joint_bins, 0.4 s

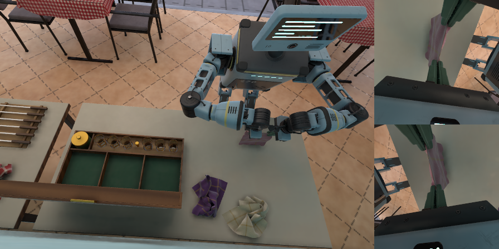R joints 115 27 -75 105 104 -97 -9, 429 -61 154, -22 16 -96, 98 -1 -22, 2. L joints 119 24 -80 102 106 -93 -9, 431 36 156, -22 -15 -96, -97 0 22, 3. Torso joints 371. Base. Camera 918 -418 1022, -50 3 -86, -5 100 6

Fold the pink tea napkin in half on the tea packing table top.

120 121 124 100 123 126 106 0 119 122 124 101 124 126 107 0 128 128 128 128
